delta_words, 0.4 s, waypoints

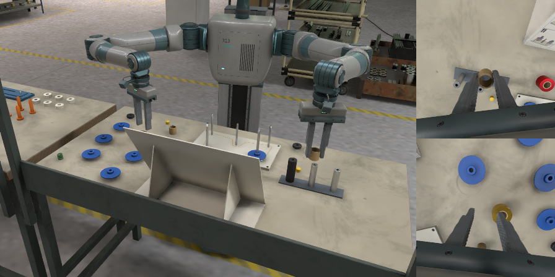R -243 686 1349, 1 100 0, -71 0 71, 48. L 346 607 1015, 0 100 0, -100 0 5, 31. Base. Camera 787, 1 48 88, 100 -2 0

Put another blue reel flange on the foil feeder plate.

R left 168 down 36 away 36 ccw 2 L right 0 close 7 B500500500
